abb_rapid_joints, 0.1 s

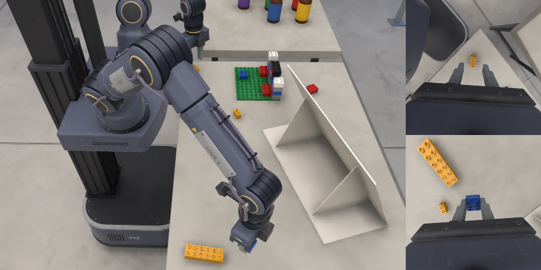R joints 29 36 -17 81 -6 50 -3, 426 -535 65, 0 0 -100, 57 82 0, 30. L joints 2 20 1 144 -55 25 2, 265 212 58, 1 0 -100, 74 67 0, 42. Torso joints 455. Base. Camera 328 -894 851, -2 67 -75, 100 3 0
T_ROB_R: MoveAbsJ [28.7,36.4,-17.4,81.3,-6.3,50.0,-3.1], vmax, fine, tool0;
T_ROB_R: g_MoveTo 30.3;
T_ROB_L: MoveAbsJ [2.5,19.8,0.8,144.0,-54.7,24.9,2.2], vmax, fine, tool0;
T_ROB_L: g_MoveTo 42.4;
Set_torso [454.8];
Set_base [0.0,0.0,0.0];

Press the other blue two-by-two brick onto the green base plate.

T_ROB_R: MoveAbsJ [23.1,33.7,-17.9,89.3,-8.6,46.1,0.2], vmax, fine, tool0;
T_ROB_R: g_MoveTo 0.0;
T_ROB_L: MoveAbsJ [2.5,19.8,0.8,144.0,-54.7,24.8,2.1], vmax, fine, tool0;
Set_base [0.1,0.0,0.0];
